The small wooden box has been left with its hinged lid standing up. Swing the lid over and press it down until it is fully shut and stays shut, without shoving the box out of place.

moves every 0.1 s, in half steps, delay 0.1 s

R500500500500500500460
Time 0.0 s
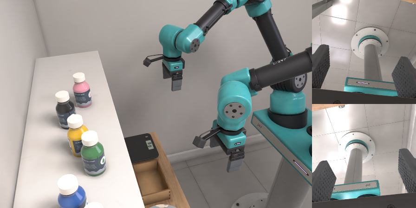C535 R514643491501600500470500596094 L548648393501600501471500596094

R496504494500494502460
R487508485502484504460
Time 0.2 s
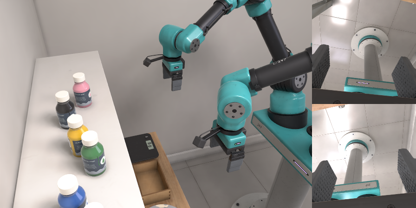C535 R514643491501600500470500595088 L548648393501600501471500596094

R476516474505474508460
R465522467505468510460
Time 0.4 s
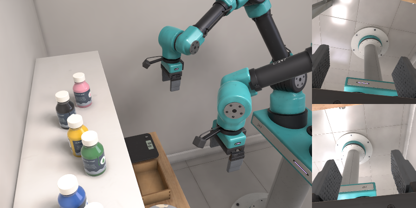C535 R512644489499600501463499593070 L548648393501600501471500596094

R461524463505464510465
R461524461505464510500
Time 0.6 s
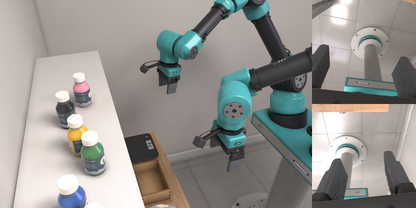C535 R508646485495600503451495587052 L548648393501600501471500596094

R461524461505464512500
R461526461505464512500
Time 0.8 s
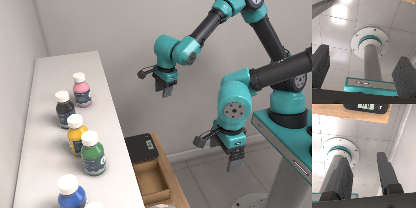C535 R504649481491600503440492580034 L548648393501600501471500596094

R459526461505464512500
R459528459505464510500
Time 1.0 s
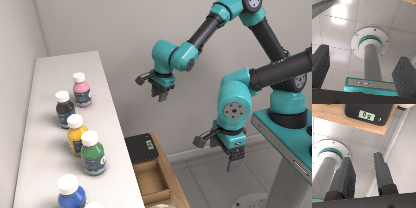C535 R500652477486599504430488570030 L548648393501600501471500596094

R459526457505464510500
R459526457505464512500
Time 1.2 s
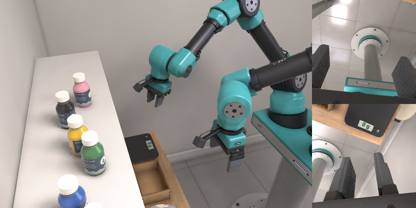C535 R495655472483598504422484560030 L548648393501600501471500596094

R461526457505466512500
R463528457505466510500
